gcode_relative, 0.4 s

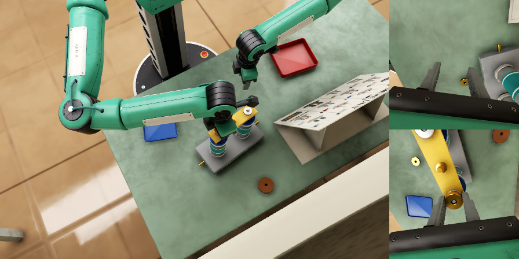R 595 -138 251, 0 0 -100, 100 -8 0, 31. L 444 67 142, 0 0 -100, 93 -36 0, 50. Base. Camera 875 -342 1155, -33 15 -93, 51 86 -5

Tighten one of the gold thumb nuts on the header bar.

T1 G91 G1 X0.0 Y0.0 Z0.0 A0.0 B0.0 C0.0 S47.6
